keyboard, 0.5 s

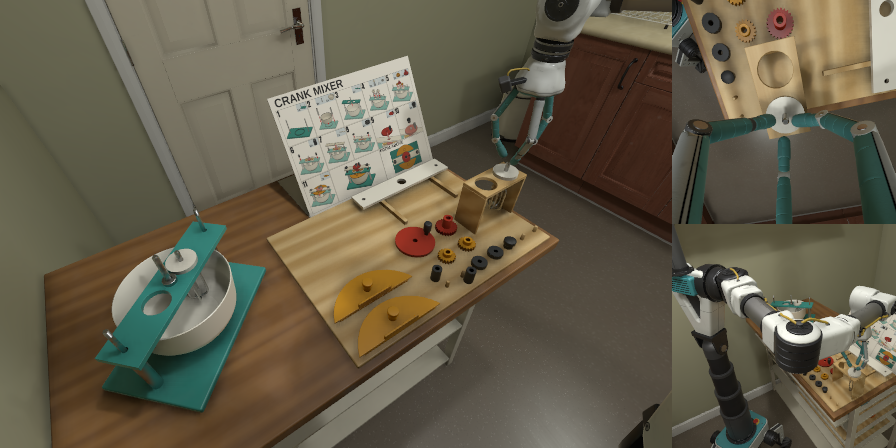R 360 443 649, 0 100 0, 16 0 99, 22, tips 0 -17 199, 15 8 199, -15 9 199. Base. Camera 616, -3 70 72, 100 5 0

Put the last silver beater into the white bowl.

> a1
